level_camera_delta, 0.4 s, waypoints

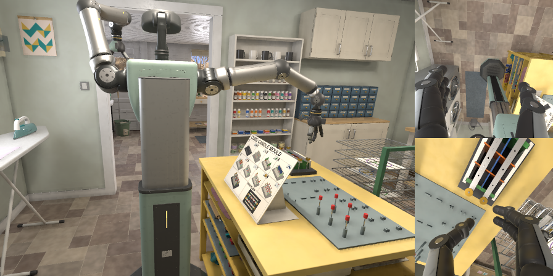R 624 374 1393, 1 100 1, 66 -1 75, 34, tips 0 -27 145, 23 25 146, 0 25 147, -23 101 131. L -540 -6 1563, 0 100 0, 97 0 23, 126, tips 0 76 145, 23 -74 147, 0 -74 147, -23 -74 147. Base. Camera 1432, 1 26 96, 100 -3 0

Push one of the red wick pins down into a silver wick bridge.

R500500502500500500499t500500500i500500500m500501500r500502498 L500500503500500500500 B486500500
